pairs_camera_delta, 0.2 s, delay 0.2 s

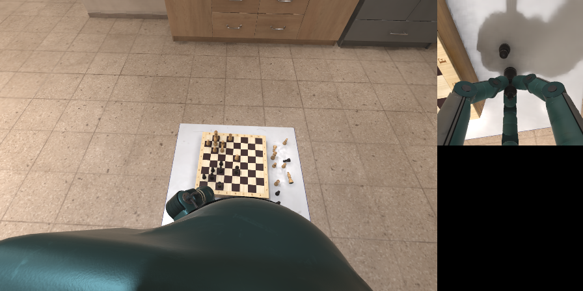R -58 249 803, 0 52 86, -72 59 -36, 7, tips 0 -11 152, 11 6 152, -10 6 152. Camera 1264, 0 -51 -86

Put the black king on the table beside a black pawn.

position x=+0 y=+0 z=+0 grip=+16 thumb thumb_x=+0 thumb_y=-9 thumb_z=+0 index index_x=+7 index_y=+4 index_z=+1 middle middle_x=-8 middle_y=+5 middle_z=+1
